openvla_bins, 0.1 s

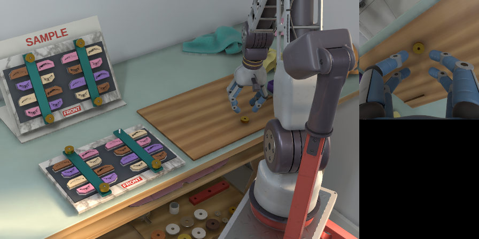R 201 -46 1762, -6 77 64, -99 4 -14, 36, tips 19 -26 147, 18 26 147, -18 26 147, -18 -26 146. Base. Camera 1051, 5 -81 -59

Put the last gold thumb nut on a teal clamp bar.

128 128 128 128 128 128 72 128 128 128 128 128 128 128 128 128 128 128 128 128 128 128
